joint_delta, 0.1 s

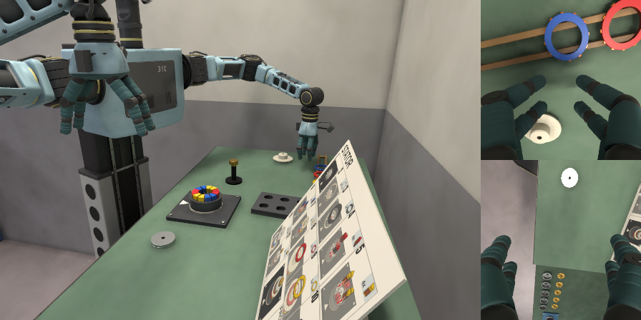R joints 109 77 -75 123 113 -115 23, 341 -304 321, 0 0 -100, 88 47 0, 112, tips 19 -66 131, 19 66 131, -19 66 131, -19 -66 131. L joints 96 83 -113 96 89 -73 109, 423 464 55, 0 0 -100, 10 -99 0, 33, tips 19 25 130, 19 -25 131, -19 -25 131, -19 25 131. Torso joints 729. Base. Camera 812 -618 451, -51 79 -35, 84 54 0

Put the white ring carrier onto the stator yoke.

R500500500501500500501500t500500500i500500500m500500500r500500500 L500501500499500500498499i500500500m500501500r500500500 B517470564
